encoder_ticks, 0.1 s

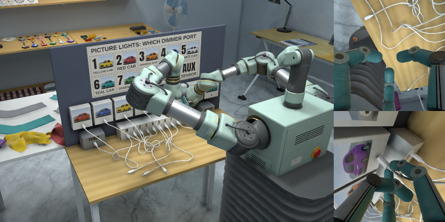R joints 103 9 -110 87 -134 66 82, 656 41 129, 62 18 -76, -78 21 -59, 15, tips 0 28 102, 9 3 147, -8 3 147. L joints 128 50 -109 113 -100 111 28, 421 256 239, 0 0 -100, 100 9 0, 28, tips 0 22 133, 19 -11 133, -19 -11 132. Torso joints 285. Base. Camera -650 927 924, 76 -46 -47, -51 -86 0
3225,2156,792,3037,521,2795,2985,15,0,28,102,9,3,147,-8,3,147,3505,2614,803,3330,905,3308,2367,28,0,22,133,19,-11,133,-19,-11,132,285,0,0,2048

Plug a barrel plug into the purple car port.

3224,2155,793,3027,524,2793,2978,12,0,28,102,-6,-1,139,7,0,140,3504,2614,803,3330,905,3308,2367,27,0,22,133,19,-11,133,-18,-10,132,285,0,0,2048
